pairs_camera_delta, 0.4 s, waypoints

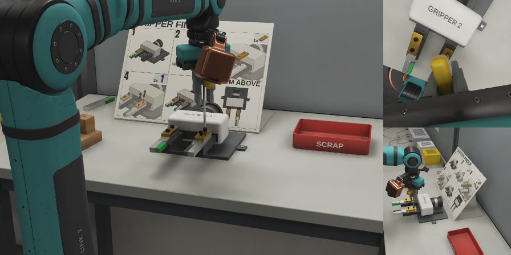R 28 -67 1318, 2 94 33, 93 -14 33, 17. Base. Camera 536, -2 -94 -34

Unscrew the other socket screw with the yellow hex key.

position x=+1 y=+6 z=+2 rotation rx=+0.5 ry=+31.4 rz=+11.5 grip=-17 | base forward=+0 left=+0 turn_left=+0.0
